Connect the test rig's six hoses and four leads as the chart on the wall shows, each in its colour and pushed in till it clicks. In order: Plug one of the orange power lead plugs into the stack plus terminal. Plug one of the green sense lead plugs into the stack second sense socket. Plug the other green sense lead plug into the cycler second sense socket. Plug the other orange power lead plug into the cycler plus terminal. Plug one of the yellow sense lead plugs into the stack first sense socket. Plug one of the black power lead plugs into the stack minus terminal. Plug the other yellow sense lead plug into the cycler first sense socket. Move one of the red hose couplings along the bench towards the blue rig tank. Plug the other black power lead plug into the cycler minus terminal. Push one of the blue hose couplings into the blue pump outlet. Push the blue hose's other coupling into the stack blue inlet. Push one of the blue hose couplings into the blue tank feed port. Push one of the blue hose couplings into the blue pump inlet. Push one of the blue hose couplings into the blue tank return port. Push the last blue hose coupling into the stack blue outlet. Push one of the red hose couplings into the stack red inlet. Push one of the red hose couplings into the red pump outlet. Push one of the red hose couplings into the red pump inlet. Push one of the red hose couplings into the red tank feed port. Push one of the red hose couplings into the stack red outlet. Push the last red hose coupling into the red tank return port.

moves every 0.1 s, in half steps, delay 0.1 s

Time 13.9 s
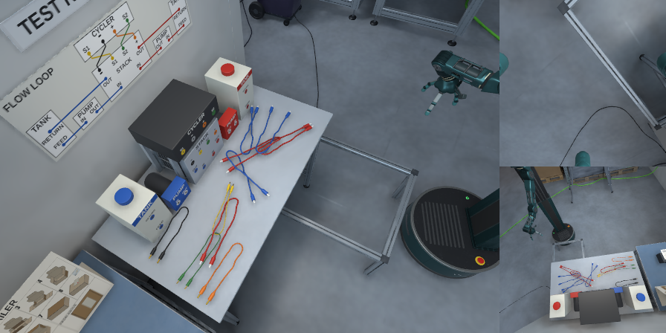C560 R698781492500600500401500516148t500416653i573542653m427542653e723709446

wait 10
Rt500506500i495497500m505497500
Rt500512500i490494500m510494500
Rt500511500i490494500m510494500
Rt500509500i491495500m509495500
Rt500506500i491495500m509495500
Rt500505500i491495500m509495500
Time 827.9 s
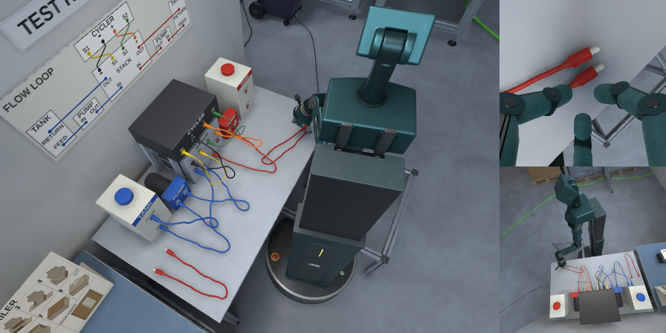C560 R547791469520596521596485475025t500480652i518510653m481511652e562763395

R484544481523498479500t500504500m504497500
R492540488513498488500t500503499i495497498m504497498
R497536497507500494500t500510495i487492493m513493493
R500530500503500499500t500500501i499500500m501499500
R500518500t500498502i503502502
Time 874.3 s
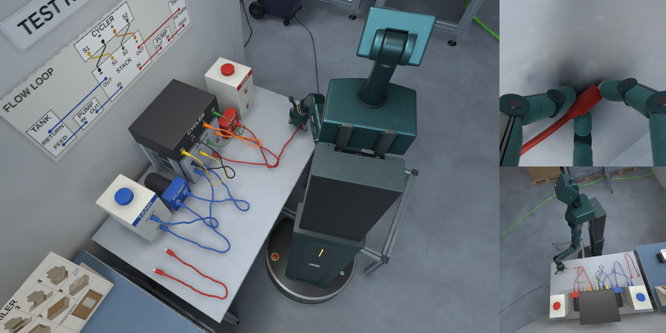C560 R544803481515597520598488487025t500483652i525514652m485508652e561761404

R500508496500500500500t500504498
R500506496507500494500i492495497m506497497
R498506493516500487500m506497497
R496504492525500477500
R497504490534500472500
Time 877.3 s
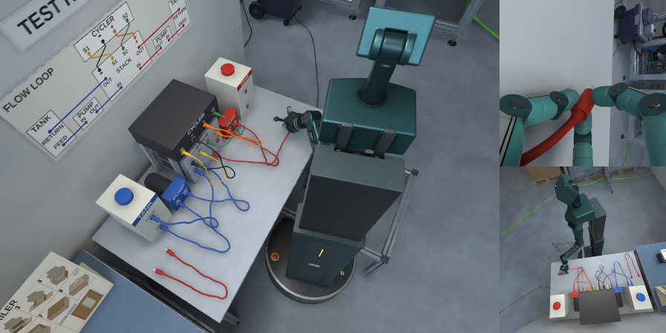C560 R529796491485556581568446550012t500487650i516509650m490506650e563763389

R474498531507434492500i482489489m519485485
R469498531507436492500i482489489m519485485
R464498529507438492500i480488488m522487485
R447498523507448494500
R430500517506460496500
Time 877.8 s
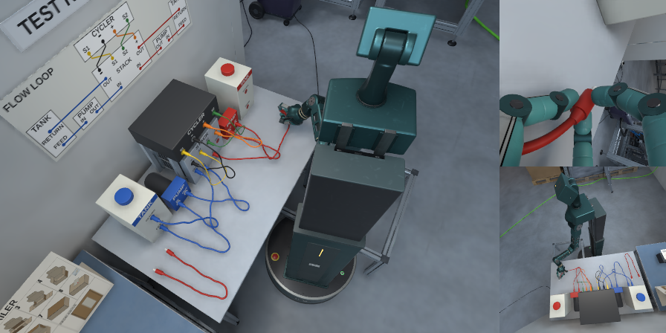C560 R520796498445554564526439575012t500487650i516509650m490506650e562759409

R416504507503478499500
R412506501500492500500
R416506503
R424504508
R437504515
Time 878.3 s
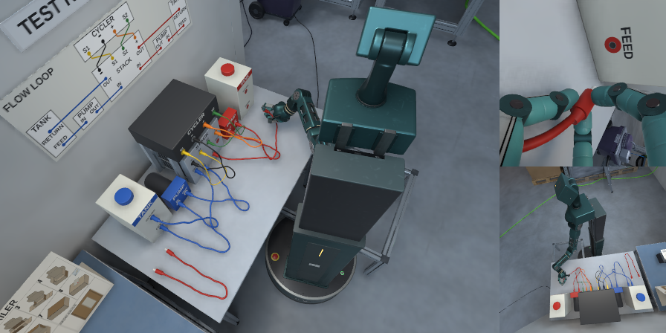C560 R499797500435554554511437576012t500487650i516509650m490506650e555755419

R451504516
R472502511t500512494i486492492m516491490
Ri487493493m515491491
hold
R502500501500498500500
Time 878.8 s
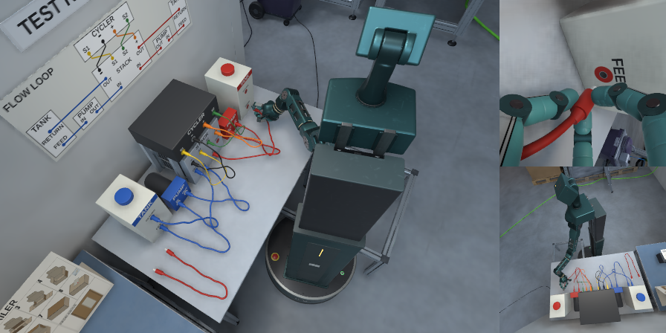C560 R488798503435554554511437577013t500486651i516509650m490506650e550752423

hold
hold
hold
hold
Rt500514493i485492492m516491490
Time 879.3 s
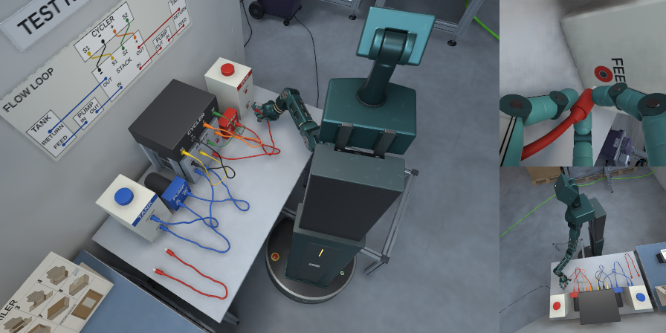C560 R488797503435554553511437577013t500486651i516509650m490506650e550752424

hold
Rt500513494i487492493m515491491
hold
Rt500515493i484491491m518490489
Rt500517491i481489489m520488487
Rt500513493i486492493m516491491
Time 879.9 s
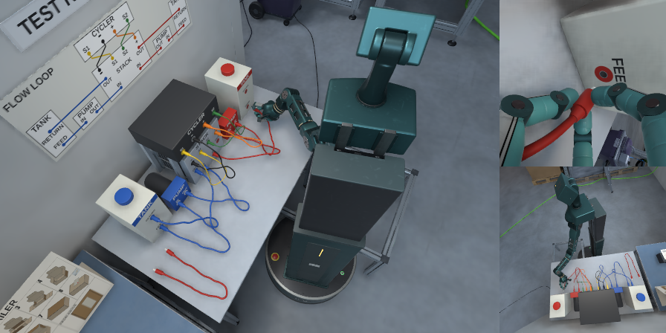C560 R488798503435554553511437577012t500487652i516509650m490506650e550752424

Rt500515492i485491491m517490489
Rt500514493i486492493m516491491
Rt500515492i485491491m518490489
Rt500514493i486492492m516491490
Rt500516491i484491490m519489488
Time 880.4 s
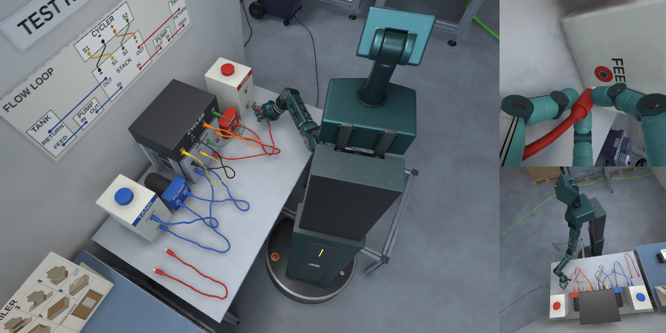C560 R488798503435554553511437577012t500486652i515509650m490506650e550752424

Rt500514492i486492492m516491490
Rt500515492i485491491m518490489
Rt500514493i486492492m516491490
hold
hold
hold
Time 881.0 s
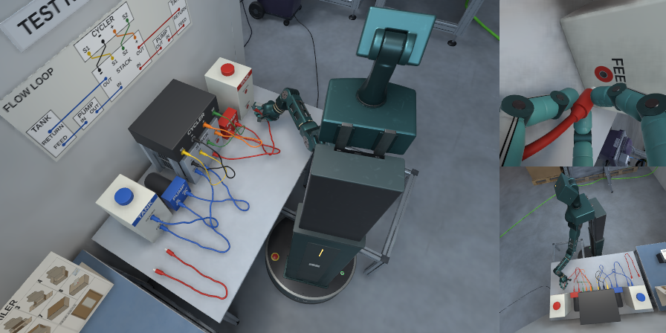C560 R488798503435554553511437577012t500486652i515509650m490506650e550752424

Rt500515492i485491491m518490489
Rt500514492i486492492m516490490
Rt500515492i485491491m518490489
Ri486492492m516491490
Ri485491491m518490489
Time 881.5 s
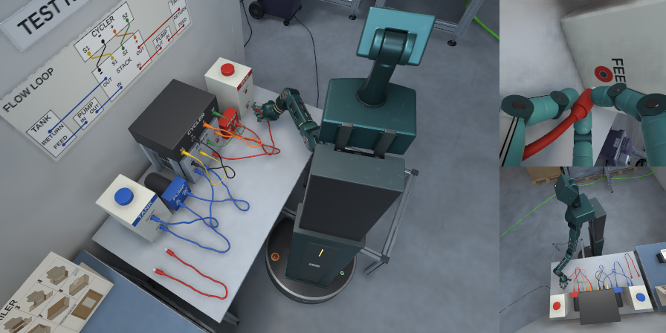C560 R488798503435554553511437577012t500487652i515509650m490506650e550752424

Ri486492492m516491490
hold
hold
hold
Ri485491491m518490489
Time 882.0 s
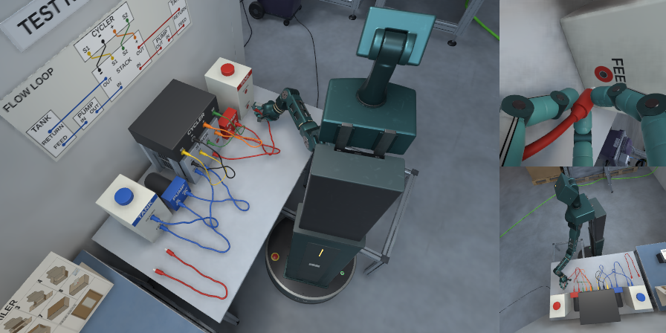C560 R488798503435554553511437577012t500487652i515509650m490506650e550752424

Ri486492492m516490490
hold
Rt500516491i484490490m519489488
Rt500515492i484491491m518490489
Rt500516491m519489488
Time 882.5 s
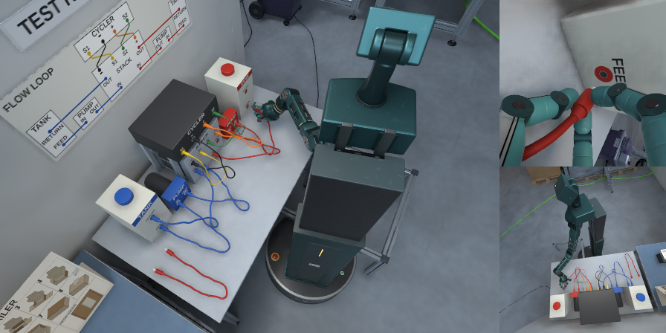C560 R488798503435554553511437577012t500487652i515509650m490506650e550752424

hold
hold
Rt500515493i485491492m517490490
Rt500517491i483490490m519489488
Rt500518490i481489489m520488487
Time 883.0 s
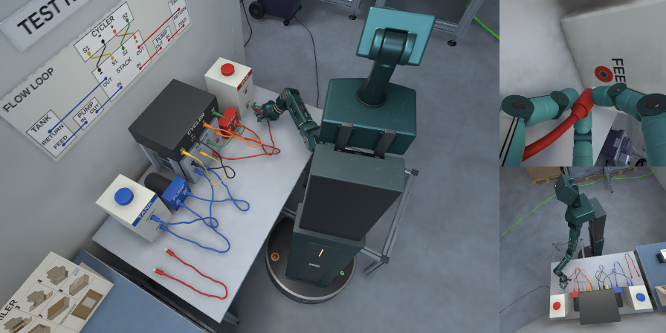C560 R488798503435554553511437577012t500487652i516509650m491505650e550752424

Rt500516491i483490490m519489488
Rt500515492i484491491m517490489
Rt500517490i481489489m520489487
Rt500516492i484491491m517490489
Rt500514492i485491492m516491490
hold
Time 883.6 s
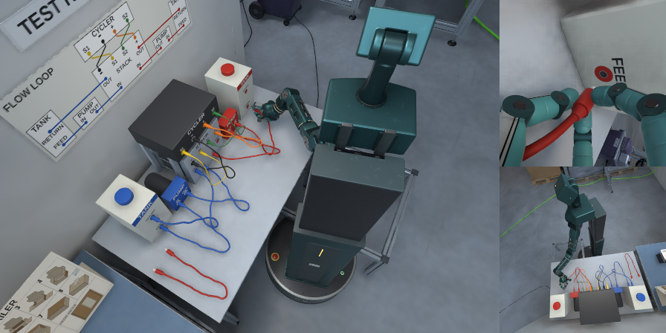C560 R488798503435554554511437577012t500487652i516509650m491505651e550752424

Rt500517491i483490490m519489488
Rt500515492i485491492m516491490
Ri484491491m517490489
hold
Ri485491492m516491490
hold
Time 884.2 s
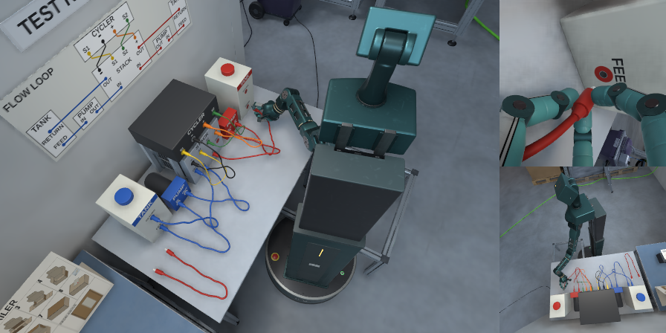C560 R488798503435554553511437577012t500487652i516509651m491505651e550752424

Rt500516492i484491491m517490489
Rt500515493i485491492m516491490
Rt500516492i484491491m517490489
Rt500515492m517490490
hold
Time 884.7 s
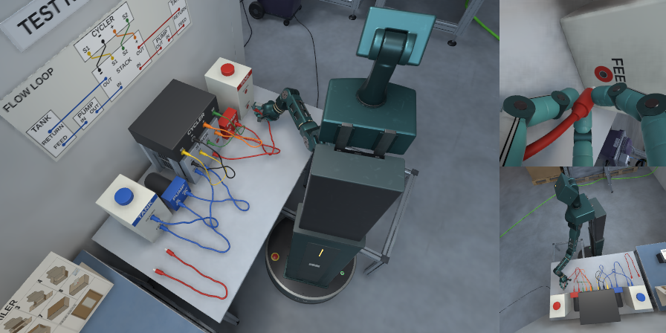C560 R488797503435554554511437577012t500487652i516509651m491505651e550752424

hold
Rt500516491i483490490m518490488
Rt500515492i484491492m517490490
hold
hold
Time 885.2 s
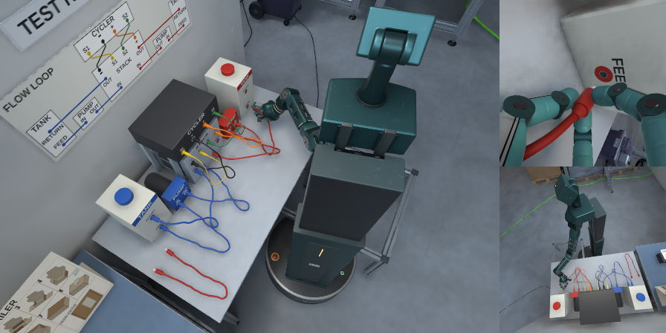C560 R488798503435554554511437577012t500487652i516509651m491505651e550752424

Ri484491491m517490489
Rt500517491i483490490m518489488
Rt500516492i484491491m517490489
hold
hold
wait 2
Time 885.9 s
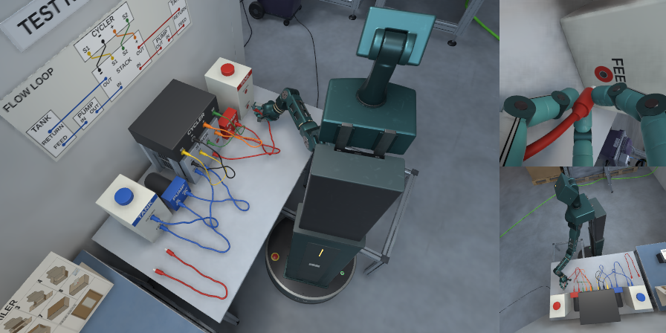C560 R488798503435554553511437577011t500487653i516509651m491505651e550752424

hold
hold
hold
hold
hold
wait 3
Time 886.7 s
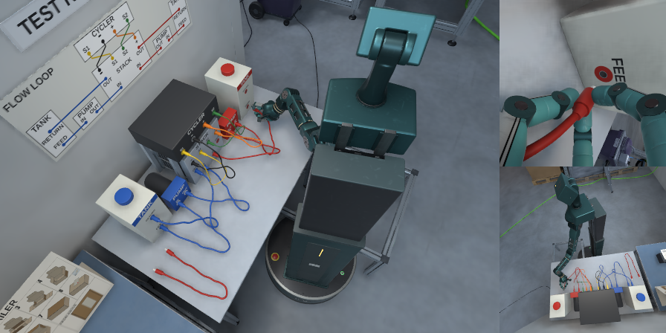C560 R488797503435554554511437577011t500487652i516509651m491505651e550752424

hold
hold
hold
hold
Rt500517490i481489489m519489487
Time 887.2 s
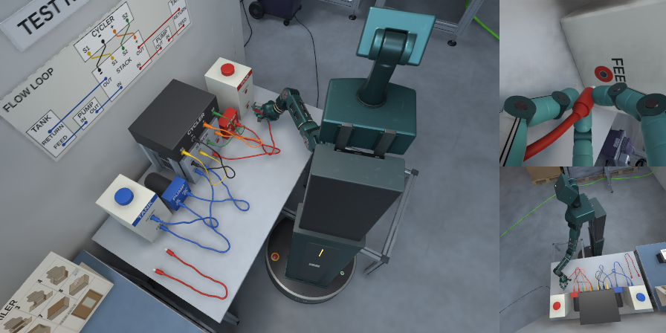C560 R488797503435554554511437577011t500487652i516509651m491505651e550752424

Rt500515492i483490491m517490489
Rt500517490i481489489m519489487
Rt500515492i483490491m517490489
Rt500516491i482490490m518490488
Rt500515492i483490491m516491490
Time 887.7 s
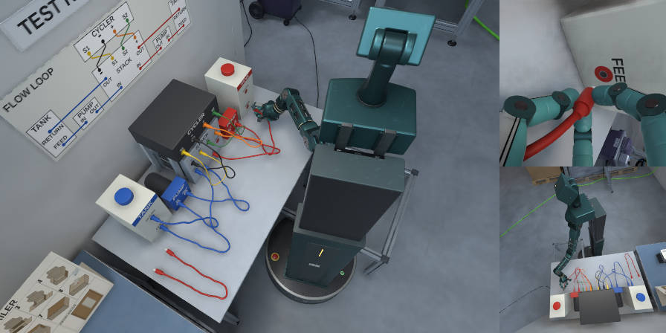C560 R488797503435554554511437577011t500488652i516509651m492505651e550752424

Rt500517491i481489489m519489488
Rt500519489i478487487m521488485
Rt500517490i481489488m519489487
Rt500516491i482489489m518490488
Rt500517491i481489489
Rt500519489i478487487m521488485
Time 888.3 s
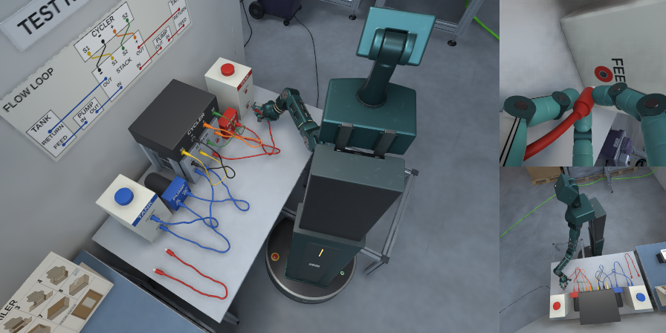C560 R488797503435554554511437577010t500488652i516509651m492505651e550752424

Rt500517491i481489489m519489488
Rt500519489i478487487m521488485
Rt500520489i477487486m522487484
Rt500518490i480488488m520489486
Rt500520489i477487486m522487484
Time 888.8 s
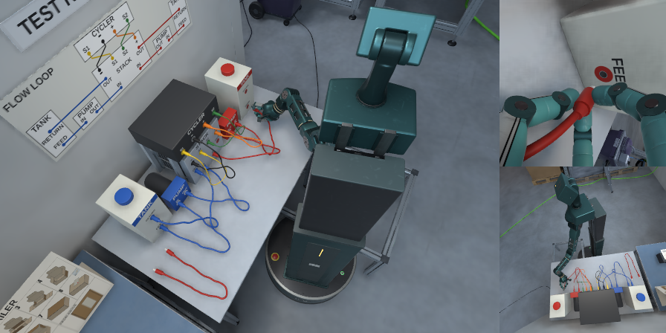C560 R488797503435554554511437577010t500488652i516509651m492504651e550752424

Rt500518490i479488488m520489486
Rt500520489i477487486m522487484
Rt500521488i476486485m523487483
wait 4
Rt500519489i478487487m521488485
Rt500521488i476486485m523487483
hold
Rt500519489i479488487m520488485
Rt500520489i477487486m522487484
Rt500519489i479488487m520488485
Rt500520488i477487486m522487484
Rt500521487i476486484m523487482
Rt500519489i478487487m521488485
Rt500521488i476486485m523487483
Rt500519489i479488487m520488485
Rt500516491i482489489m517490488
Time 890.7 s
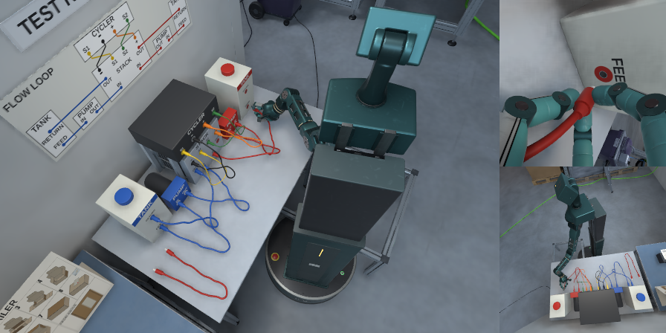C560 R488797503435554554511437577010t500488652i516510651m492504651e550752424

hold
Rt500518490i479488488m520489486
Rt500516491i482489489m517490488
Rt500515492i483490491m516491490
Rt500516491i482489489m517490488
hold
Rt500518490i479488488m520489486
Rt500517491i481489489m518489488
Rt500518490i479488488m520489486
Rt500517491i481489489m518490488
Rt500515492i483490491m516491490
hold
Rt500517490i480489488m519489487
Rt500516491i481489489m518490488
Rt500518490i479488488m520489486
Rt500517491i481489489m518489488
Rt500516491m518490488
Rt500518490i479488488m520489486
Rt500516491i481489489m518490488
hold
Rt500518490i479488488m520489486
Rt500515492i483490491m516491490
Rt500517490i480489488m519489487
Rt500519489i478487487m521488485
Rt500521487i476486484m523487482
hold
Rt500519489i478488487m520488485
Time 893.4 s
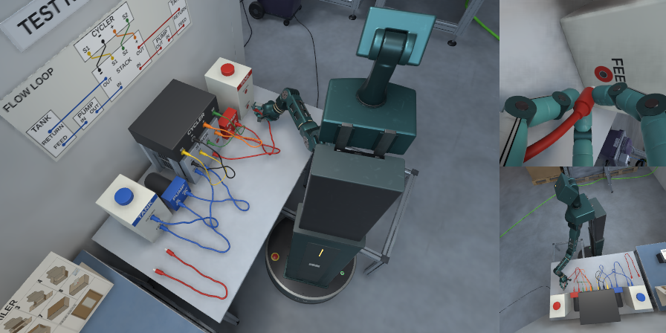C560 R488797503435554554511437577010t500488652i516509651m492504651e550752424

Rt500516491i481489489m518490488
R499500502502498501500i482490490m517490489
R499500504506488502500t500515492i483490491m516491490
R495500507511478504500
R493500512515468506500
R493500514516464508500
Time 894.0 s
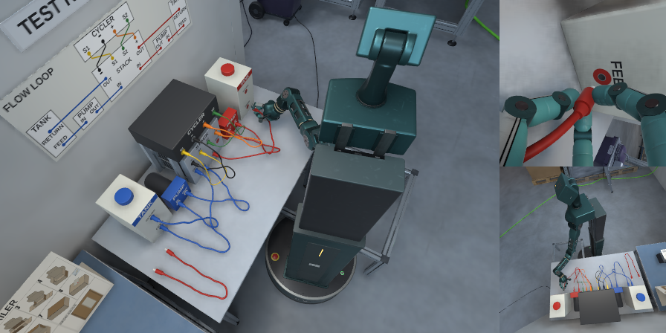C560 R488797503430551550506434575010t500488652i517510651m492504651e550751425

R491500514512472507500t500516491i481489489m518490488
R490500509506484502500t500518490i479488488m520489486
R488500508t500520488i477487485m522487483
R488500508502498501500t500521487i476486484m523487482
R489502507
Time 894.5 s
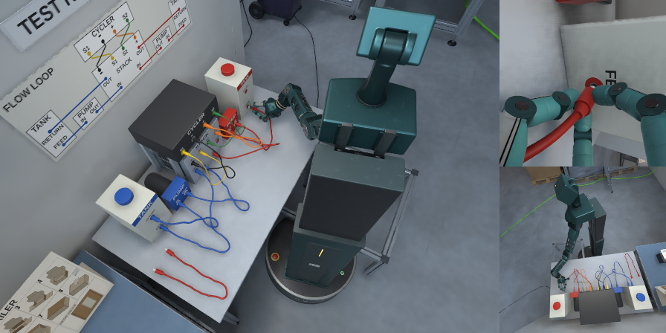C560 R485797506419544539494428569010t500488652i516509651m492504651e549745434

R489500507m523487483
hold
hold
hold
R489500507t500526484i470483479m528484477
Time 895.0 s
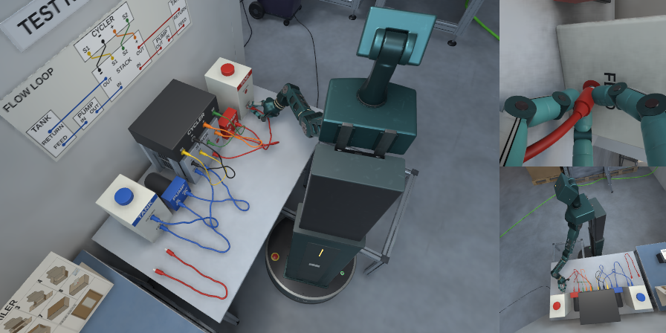C560 R483797507419543540494427568010t500488652i516509651m493504650e548744435

R483502511t500527482i469482477m529483475
R481502512501498503500
R475504516m530483475
R472504517501498503500
R470504519
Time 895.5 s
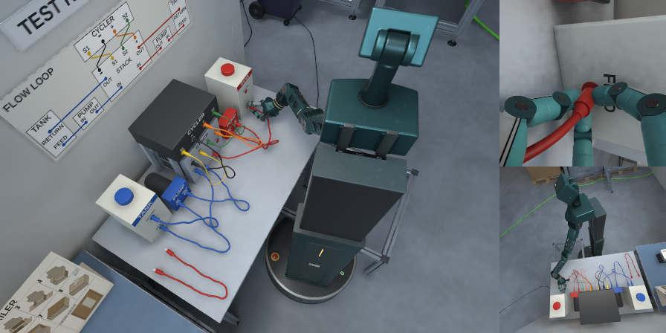C560 R482798508418543539495427568009t500488652i516509650m493504650e547741438

R467504515501500503500
hold
R467502513
R469498514501500498500
R470498517
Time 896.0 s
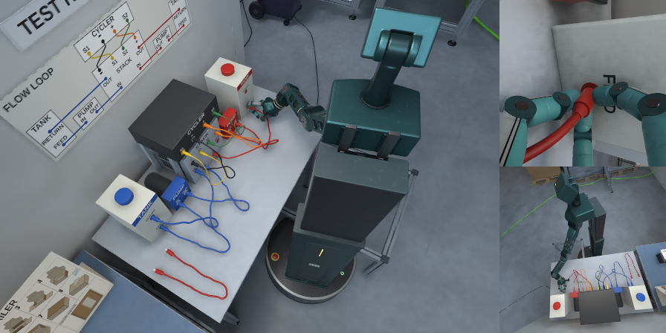C560 R482798508417541539496427568009t500489652i516509650m493504650e546739440

R472500519
hold
R472502519
R473506520
R472506517
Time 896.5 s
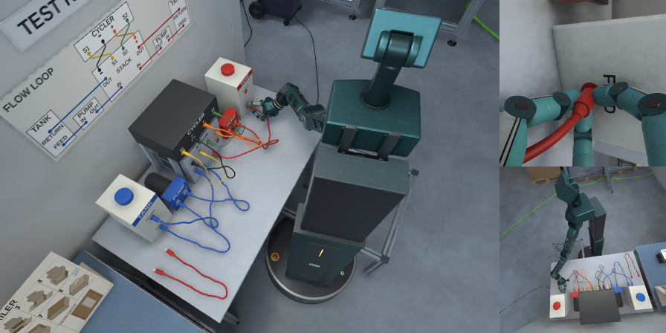C560 R482798508417541538495427568009t500489652i516509650m493504650e546738441

R471506515
R470506512
R470504512
R471502515
hold
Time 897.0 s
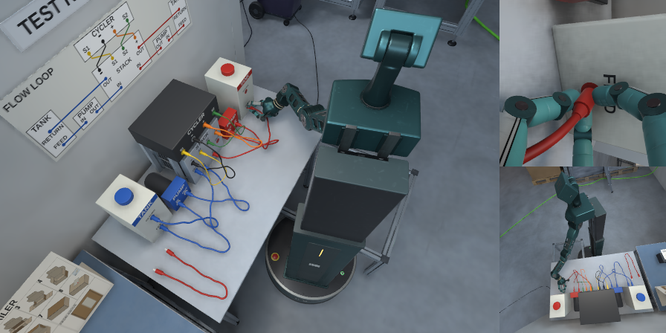C560 R482798508417541538495427568009t500489652i517510650m493504649e546738440

hold
R486502510
R497500503t500526483i469482479m528484476
R497500501500500500500t500518489i476486486m520488485
R497500501t500502497i490495497m502499497
